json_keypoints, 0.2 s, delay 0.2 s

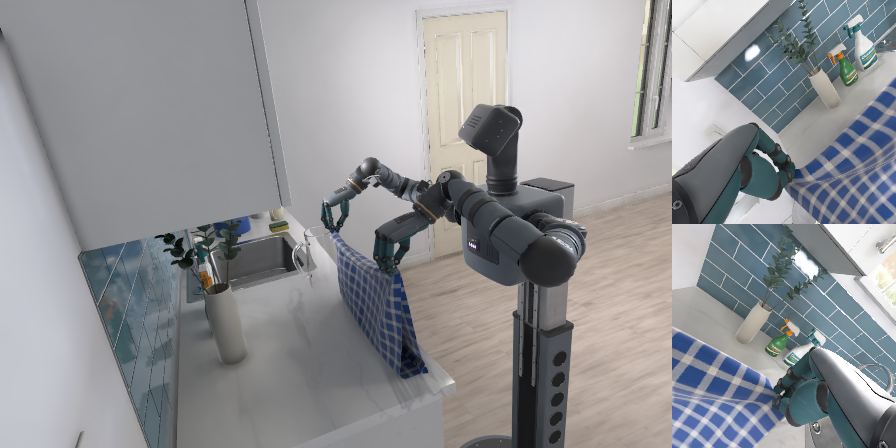R 414 -320 266, 24 -3 -97, 97 -8 24, 0, tips 15 34 124, 21 48 125, 2 47 126, -12 47 122, -28 49 109. L 418 63 288, 23 -4 -97, -95 19 -23, 0, tips 16 -39 123, 21 -47 124, 8 -48 125, -13 -47 122, -27 -49 109. Camera 753 790 673, -29 -90 -32, -93 34 -13
{"right": {"points": [385.9, -317.0, 382.8, 404.5, -319.4, 263.9, 423.9, -321.1, 268.6], "thumb": [15.3, 33.8, 123.9], "index": [21.2, 48.0, 124.9], "middle": [2.1, 47.4, 125.6], "ring": [-12.2, 47.1, 121.6], "little": [-28.0, 49.3, 109.3]}, "left": {"points": [390.2, 67.0, 404.4, 408.1, 64.7, 285.4, 427.2, 61.0, 290.0], "thumb": [16.3, -39.3, 122.5], "index": [21.3, -46.5, 124.4], "middle": [7.7, -47.6, 124.8], "ring": [-12.7, -46.7, 121.6], "little": [-27.1, -48.7, 108.7]}}

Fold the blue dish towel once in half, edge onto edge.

{"right": {"points": [441.5, -317.2, 332.3, 457.8, -319.6, 213.1, 477.3, -321.6, 217.4], "thumb": [19.4, 69.3, 106.8], "index": [18.1, 28.2, 114.4], "middle": [5.2, 37.1, 120.2], "ring": [-12.2, 47.9, 121.7], "little": [-27.9, 50.0, 109.3]}, "left": {"points": [450.8, 67.0, 349.5, 466.8, 65.2, 230.2, 486.1, 62.2, 234.5], "thumb": [19.1, -68.9, 106.9], "index": [18.3, -27.9, 114.5], "middle": [5.4, -38.8, 119.3], "ring": [-12.7, -47.3, 121.6], "little": [-27.5, -49.2, 109.2]}}
